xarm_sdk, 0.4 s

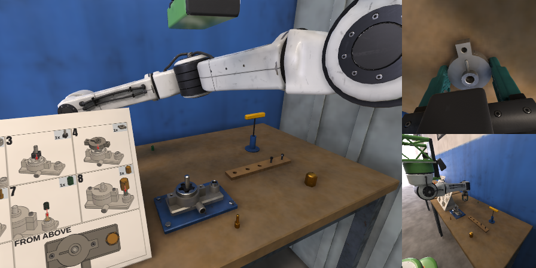R 829 419 15, -1 -1 -100, -79 61 0, 64. Base. Camera 182 269 364, 88 -28 -37, -31 -95 -2
arm.set_servo_cartesian([829.0, 419.4, 14.5, 179.9, -0.4, -127.5])
arm.set_gripper_position(575)
base.move(0.0, 0.0, 0.0)

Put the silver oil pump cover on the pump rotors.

arm.set_servo_cartesian([829.1, 418.6, 23.7, 179.9, -0.5, -127.6])
arm.set_gripper_position(485)
